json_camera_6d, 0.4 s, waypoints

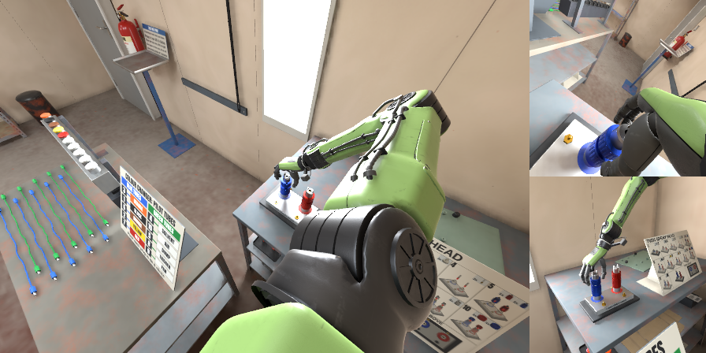R 88 17 846, 0 64 77, -79 -47 39, 61, tips 15 9 124, 23 85 125, 6 85 126, -10 40 66. Base. Head -52 50. Camera 1632, 0 -64 -77
{"arm": {"position": [0.088, 0.017, 0.846], "rotation": [-0.611, 0.613, -0.501, -0.791, -0.470, 0.391], "gripper": 0.061, "thumb": [0.015, 0.009, 0.124], "index": [0.023, 0.085, 0.125], "middle": [0.006, 0.085, 0.126], "ring": [-0.010, 0.040, 0.066]}, "base": [0.000, 0.000, 0.000], "head": [-0.909, 0.873]}

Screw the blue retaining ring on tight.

{"arm": {"position": [0.088, 0.017, 0.842], "rotation": [-0.334, 0.796, -0.505, -0.942, -0.267, 0.201], "gripper": 0.061, "thumb": [0.015, 0.010, 0.124], "index": [0.023, 0.085, 0.125], "middle": [0.006, 0.085, 0.126], "ring": [-0.010, 0.040, 0.066]}, "base": [0.000, 0.000, 0.000], "head": [-0.909, 0.873]}
